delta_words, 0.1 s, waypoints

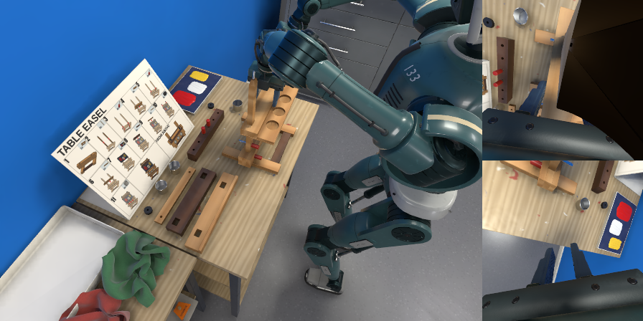R 149 747 985, -39 91 -16, -91 -41 -11, 28. L 88 720 742, 0 100 0, 92 0 -39, 54. Base. Camera 921, 1 82 57, 100 -1 0

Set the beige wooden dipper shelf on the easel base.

R near 1 tipaway 0 L down 4 near 1 tipaway 0 close 10 B500500500
